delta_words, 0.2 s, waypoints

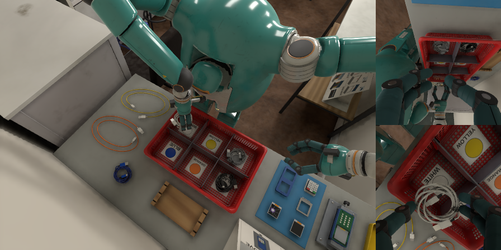R -25 689 379, -1 100 -1, 21 -1 -98, 70, tips 0 -45 145, 12 41 147, -12 42 146. L 316 579 182, -53 77 35, -56 -1 -83, 19, tips 0 19 145, 12 -18 146, -12 -18 146. Base. Camera 1620, -1 89 45, 100 1 0

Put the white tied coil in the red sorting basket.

R right 13 down 31 away 7 tipaway 0 close 15t500509499i500494499m500492499 L right 0 close 1t500500500i500500500m500500500 B500500500
